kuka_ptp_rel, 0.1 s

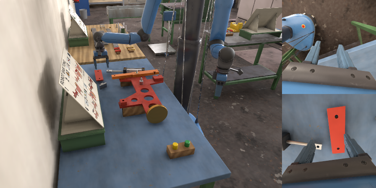R joints 53 7 90 0 -98 83, 322 -536 98, 0 1 -100, 70 -72 -1, 78. L joints 16 -3 111 0 -108 -101, 397 309 146, 0 0 -100, 99 10 0, 46. Torso joints 829. Base. Camera 1491 351 765, -76 -36 -54, -43 90 0

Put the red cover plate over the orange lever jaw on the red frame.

R: PTP_REL {A1 0.23, A2 1.13, A3 -3.54, A4 -0.02, A5 2.44, A6 -0.23}
L: PTP_REL {A1 0.12, A2 0.01, A3 -0.04, A4 0.04, A5 0.02, A6 -0.11}
